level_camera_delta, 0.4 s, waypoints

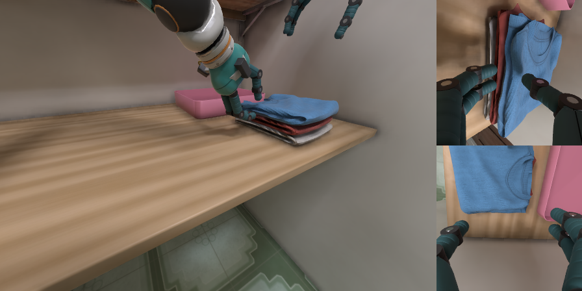R 231 -80 455, -20 98 5, -64 -17 75, 106, tips 0 -62 146, 12 60 147, -12 61 147. L 83 82 366, 55 67 50, 49 -74 45, 32, tips 0 25 146, 12 -24 147, -12 -24 147. Base. Head 2 28. Camera 953, 0 47 88, 100 0 0

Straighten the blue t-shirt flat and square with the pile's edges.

R500500500500500500501t500500500i500500500m500500500 L524495519499504501501t500500500i500500500m500500500 B500500500 E500500
